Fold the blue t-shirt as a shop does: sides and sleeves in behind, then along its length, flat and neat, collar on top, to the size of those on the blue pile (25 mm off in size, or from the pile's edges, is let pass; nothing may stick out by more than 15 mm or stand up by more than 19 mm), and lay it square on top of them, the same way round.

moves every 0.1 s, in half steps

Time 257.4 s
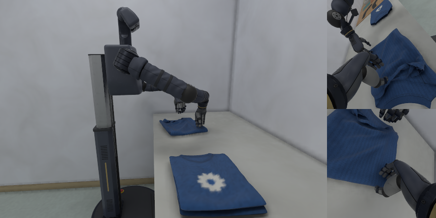C513 R560596537501596473497527596038t515521624i521574626m504573626r487572622l472575609e528528458 L527583584500600500468500595037t515479624i521428625m504427625r488427621l473425609e450538640

R492494497m500499499 L481502461
R485498494500504500500e504494488 L479502461
R473500490 L479502461498498500500
R465500489500504500500 L479502461
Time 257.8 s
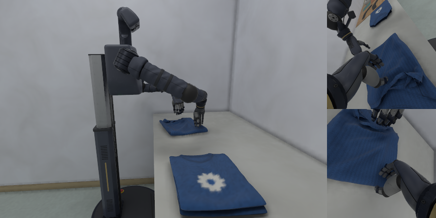C513 R556596536501596473500527596037t515521624i521573626m504573625r487572622l472575609e529527455 L522583576500600500466500594037t515479624i521428625m504427625r488427621l473425609e449539639

R454502484500504502500 L477504461500498500500
R448500481500504500500 L479504463
R442500480500506500500 L480504465
R436500480 L480504469500498500500
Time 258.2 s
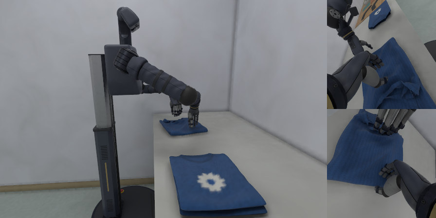C513 R546596533500596473503527596037t515521624i521573626m504573625r487572622l472575609e526529447 L518584569500600500465500594037t515479624i521428625m504427625r488427621l473425609e447542637

R434500477500504502500 L482506471
R434500477500504502500 L483506476
R438500480500504500500 L484506480500498500500
R444500483500506500500 L486508484
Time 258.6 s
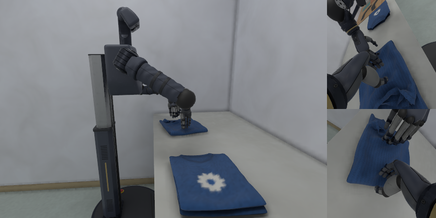C513 R530596528499596473506527596037t515521624i521573626m504573625r487572622l472575609e523532440 L514585563500600500464500593037t515479624i521428625m504427625r488427621l473425609e446544635

R454500484 L488508486
R459502487498504502500 L491510491
R471502490498504500500 L491516493
R480502495500504500500e497500494 L491522495
